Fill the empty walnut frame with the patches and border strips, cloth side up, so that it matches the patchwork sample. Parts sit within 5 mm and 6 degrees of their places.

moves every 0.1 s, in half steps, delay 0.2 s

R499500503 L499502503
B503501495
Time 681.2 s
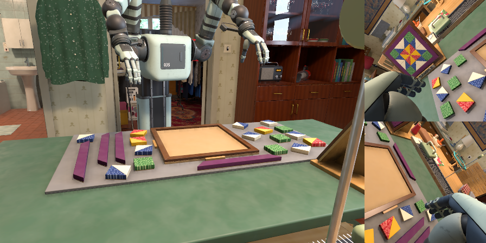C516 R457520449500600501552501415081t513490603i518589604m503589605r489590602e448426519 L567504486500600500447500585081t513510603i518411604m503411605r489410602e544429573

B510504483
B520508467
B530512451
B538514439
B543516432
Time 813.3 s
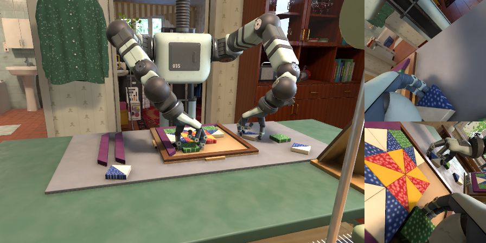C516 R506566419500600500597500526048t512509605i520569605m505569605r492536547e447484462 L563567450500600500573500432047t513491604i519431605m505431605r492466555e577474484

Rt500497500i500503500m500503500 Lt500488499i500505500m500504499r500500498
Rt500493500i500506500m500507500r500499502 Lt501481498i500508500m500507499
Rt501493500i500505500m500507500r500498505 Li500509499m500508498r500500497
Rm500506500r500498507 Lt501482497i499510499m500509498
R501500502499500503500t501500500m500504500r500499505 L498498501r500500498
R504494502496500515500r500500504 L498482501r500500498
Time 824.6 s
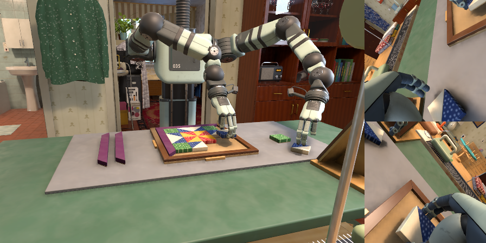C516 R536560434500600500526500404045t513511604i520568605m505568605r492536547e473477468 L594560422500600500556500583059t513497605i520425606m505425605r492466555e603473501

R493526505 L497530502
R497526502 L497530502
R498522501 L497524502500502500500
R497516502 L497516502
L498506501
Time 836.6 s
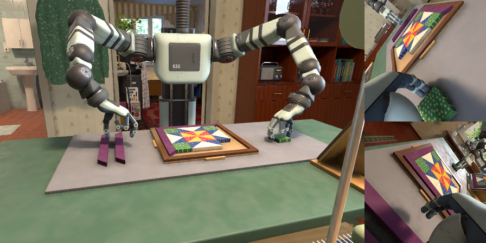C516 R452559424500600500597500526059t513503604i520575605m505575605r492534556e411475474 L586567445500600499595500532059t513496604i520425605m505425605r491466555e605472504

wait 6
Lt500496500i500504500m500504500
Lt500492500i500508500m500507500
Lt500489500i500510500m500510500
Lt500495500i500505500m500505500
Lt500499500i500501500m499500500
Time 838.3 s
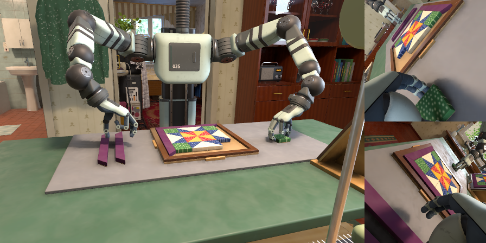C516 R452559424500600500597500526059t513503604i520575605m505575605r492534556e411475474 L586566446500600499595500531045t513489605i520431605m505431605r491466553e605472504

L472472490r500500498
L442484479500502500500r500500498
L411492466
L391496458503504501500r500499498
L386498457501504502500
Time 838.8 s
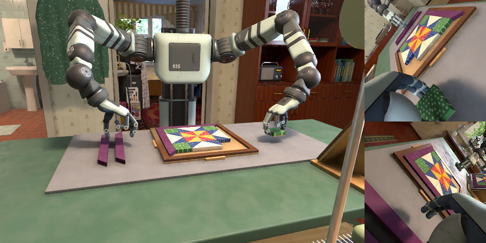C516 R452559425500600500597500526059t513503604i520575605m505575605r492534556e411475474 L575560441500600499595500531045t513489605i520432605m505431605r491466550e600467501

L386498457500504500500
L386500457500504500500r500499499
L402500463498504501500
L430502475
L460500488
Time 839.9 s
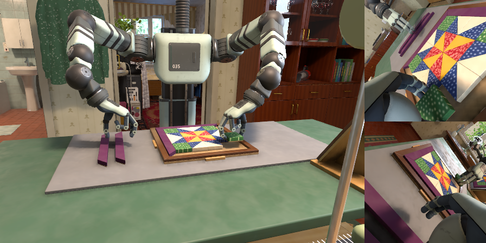C516 R452559425500600500597500526059t513503604i520575605m505575605r492534556e410475474 L541560427500600500596500527045t513489605i520432605m505431605r491464548e581471487

L502502503
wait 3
R499506503501498502500t500504500i500497500m500496500 L501508504499502498500
R499510503501496502500t500508500i500493500m500493500 L499516506
R499510503t500511500i500490500m500490500 L499520506
R499506503500498500500t500511500i500489500m500490500 L499518503
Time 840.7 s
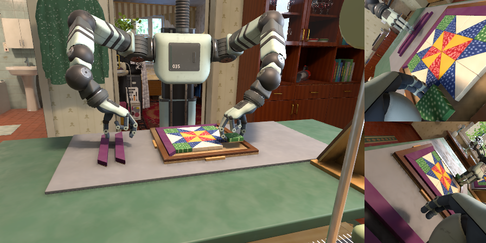C516 R452560425499600500596500527053t513506604i520572605m505572605r492534556e411475473 L541561427501600499597500526045t513489605i520432605m505431605r491464548e581472487

R499506503t500504500i500499500m500498500 L501514502
R499512503t500499500i500499500m500499500 L501510502
R498522501t500501500i500498500m500498500 L501506502
R498530501t500501500i500498500m500499500 L499504503
R499526503t500509499i500495499m500496499r500500499
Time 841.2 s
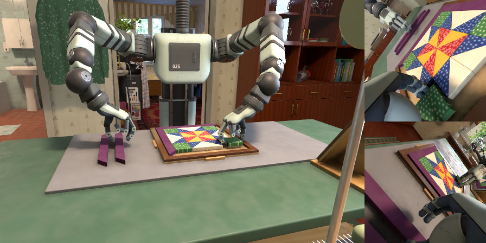C516 R452562425500600500596500528038t513514604i520565605m505564605r492534556e412477473 L541564427500600499597500526045t513489605i520432605m505431605r491464548e581474486

R502516503t500502500i500498500m500498500r500501500
Rt500504500i500497500m500498500r500500499
R499502503t500498500i500501500r500500501
hold
Rt500498500i500501500
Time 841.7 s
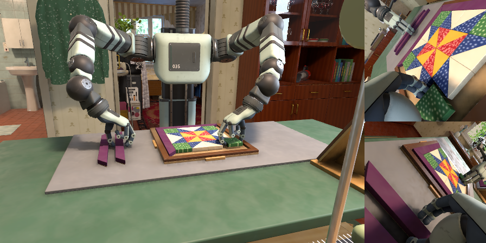C516 R452566425500600500596500528030t513519604i520561605m505561605r492534555e412479472 L541565428501600499597500526045t513489605i520432605m505431605r491464548e581474486

R501500502m500501500
hold
R501500502
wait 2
Rt500503500i500497500m500497500 Lt500491499i500505499m500505499
R501500502t500506500i500493500m500494500 Lt500501500i500501500m500501500
Rt500504500i500495500m500491500 Li500499500m500499500
Rt500504500i500495500m500496500
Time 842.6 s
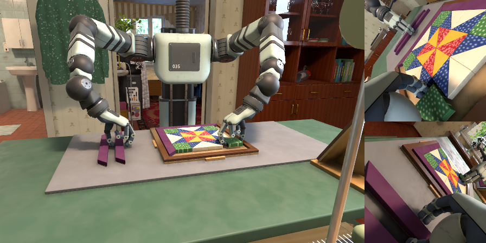C516 R452566424500600500596500528030t513518604i520560605m505561605r492534556e412479472 L541565428501600499597500526046t513490604i520432605m505431605r491464548e581474486

R499500503t500499500i500495500m500498500 Lt500499500i500499500m500498500
Rt500506499i500497499m500499499r500500499 Lt500501500i500498500
Rt501513497i499496498m500495498r500500497 Lt500503500i500496500m500496500
Rt502518495i499494498m500493497 Lm500497500
Lt500503500i500498500m500498500r500501503
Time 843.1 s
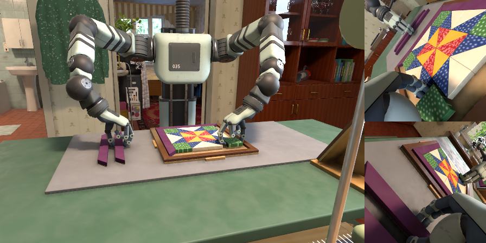C516 R452566424500600500596500528022t513521604i520555605m505556605r492534555e412479472 L541565428501600499597500526050t513492605i520429605m506429605r491464548e581474486

Ri499492498m499492497r500500498
R501490502i499491498r500500498 L501500502t500503500
R501470502r500500498 L501496502t500503500
R511462505r500500498 L501486502t500503500
R527468511 L501474504t500503500
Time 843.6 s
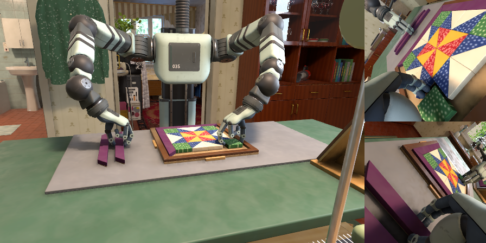C516 R452565424500600500596500528020t513523604i520555605m505555605r492534552e412477472 L541564427500600499597500526054t513493605i520427605m506427605r491465551e581473486

R555480516r500500498 L508472509500498500500t500501500r500500502
R586490524e516498492 L520478518500490500500t500499500r500501503e524480518
R608494531t501516495r500501498 L539476532500478500500r500501504
R613496532499502498500 L561468550500466500500
R613498532 L576460562500458500500
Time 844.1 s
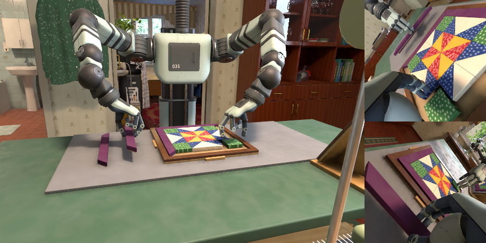C516 R465558428499600500596500528020t513523604i520555605m505555605r492534549e415474472 L543558430501600499595500531056t513496605i520427605m506427605r491466553e586467491

R612500533 L579458567501456502500
R612500533r500501499 L577458566501456502500
R612500530 L576460565500456500500
R611500531502502499500 L578460565502456499500
R609500532e570514482 L578460565502456499500
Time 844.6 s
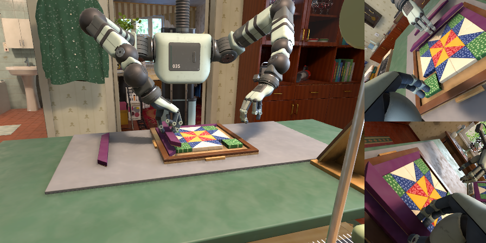C516 R495558436500600500596501527020t513523604i520555605m505555605r492536548e428474467 L563548446500600500576501564056t513495605i520427605m506427605r491466555e602453514

R611500531e572516485 L565464557500462500500
R611500531e577514489 L545474542500472500500
R610500529 L526486524502484499500
R608500531
R593502526499502498500
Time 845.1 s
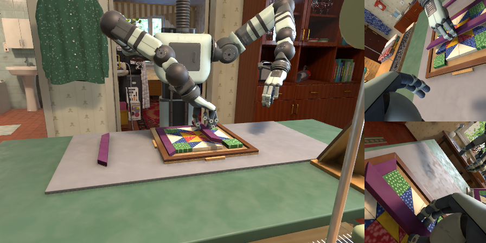C516 R524558444499600500596500527020t513523604i520555605m505555605r492536547e448478463 L579539459499600499551501586056t513495605i520427605m506427605r491466555e608449535

R567500520
R537500511
R512500507
R499500503
hold
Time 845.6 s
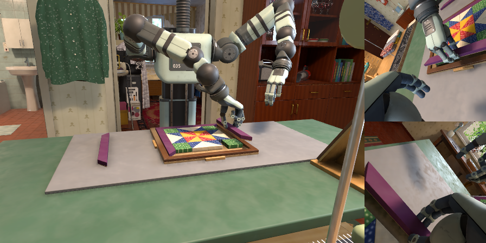C516 R543558449500600500597500526020t513523604i520555605m505555605r492536547e461479464 L580538460500600500550500586056t513495605i520427605m506427605r491466555e608449535

hold
hold
hold
R494502502 L497500502
hold
hold
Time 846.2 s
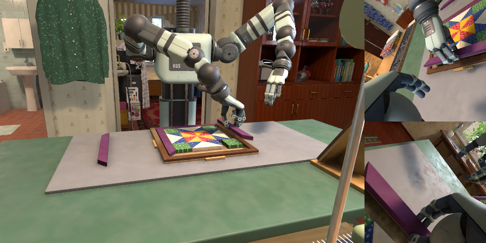C516 R543558449500600500597500526020t513523604i520555605m505555605r492536547e460479464 L580538460500600500550500586056t513495605i520427605m506427605r491466555e608449535

hold
R507510507503498501500
R515518511506496501500
R511522509
R501520504
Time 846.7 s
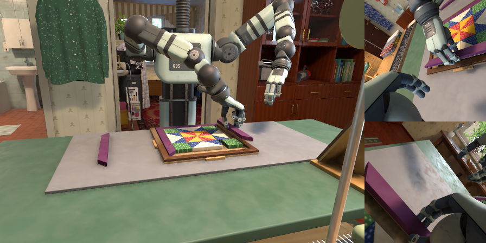C516 R544560450499600502596500527020t513523604i520555605m505555605r492536547e463481464 L580538460500600500550500586056t513495605i520427605m506427605r491466555e608448535

R484514498
R472506495
R472500495500500500500
R481500496
R488502501
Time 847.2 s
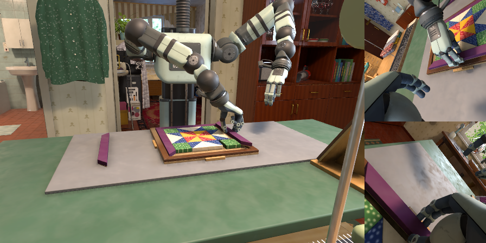C516 R541563449499600502596500528020t513523604i520555605m505555605r492536547e460482464 L580538460500600500550500586056t513495605i520427605m506427605r491466555e608448535

R493502500
R496502501497500509500t500515496i498490497
R497504502495500518500
R498504504497500514500
hold
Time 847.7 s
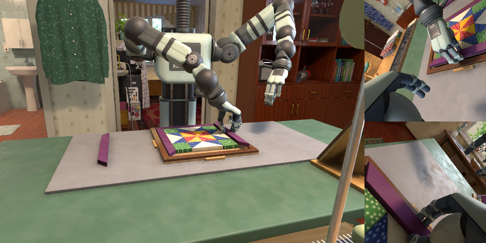C516 R540563449494600501596506528020t512523604i519556606m505556605r492536547e463480464 L580538460500600500550500586056t513495605i520427605m506427605r491466555e608448535

R496502501
hold
Rt501511497i500492498m500494498
Rt500504499i500497499m500498499
Rt500499500i500501500m500501500
hold
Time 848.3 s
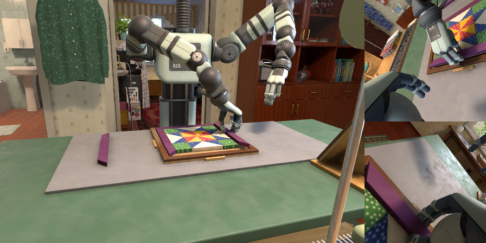C516 R540563449491600500596508528020t512523604i520556606m505556605r492536547e464480465 L580538460500600500550500586056t513495605i520427605m506427605r491466555e608448535

Rt500499500i499500500
Rt500499500i499500500m500501500
Rt500497500i500502500m500502500
Rt500494500i500506499m500505499r500499502
Ri501506499m500505500r500499504
Ri501503499m500503500r500499504
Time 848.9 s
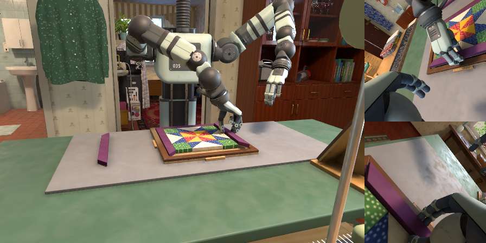C516 R540563449491600500596508528026t512520604i519560606m505560605r492536547e464480465 L580538460500600500550500586056t513495605i520427605m506427605r491466555e608448535

Ri501500500r500499505
R499496503m500499500r500499504
R498492501r500499504
R497484502t501500500
R494478502r500500501e493492500
